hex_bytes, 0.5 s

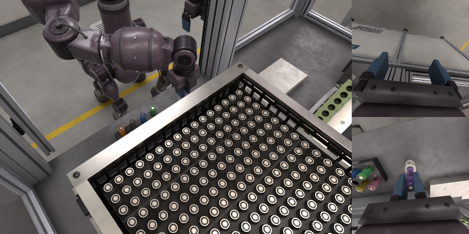R 34 652 561, 1 100 1, 77 -2 64, 17. L 93 635 919, 0 100 0, 77 0 64, 94. Camera 744, 1 82 57, 100 -2 0

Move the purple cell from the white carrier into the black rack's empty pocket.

795451631800800800FFB801800800800800800000
